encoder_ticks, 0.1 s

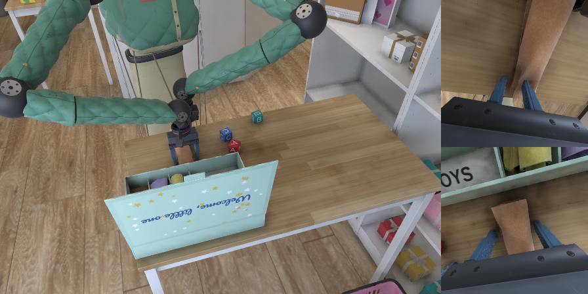R joints 74 39 -113 120 -126 71 101, 558 -100 22, 10 -2 -100, -16 -99 0, 78. L joints 84 16 -129 125 55 -55 113, 415 -56 25, -2 -13 -99, -15 -98 13, 33. Torso joints 835. Base. Camera 1492 -336 962, -67 28 -68, 42 91 -4
2885,2491,766,3416,616,2851,3194,78,3006,2229,580,3474,2678,1422,3329,33,835,0,0,2048

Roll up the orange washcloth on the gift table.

2882,2490,766,3413,612,2849,3194,78,3020,2208,575,3474,2705,1387,3335,36,836,0,0,2048
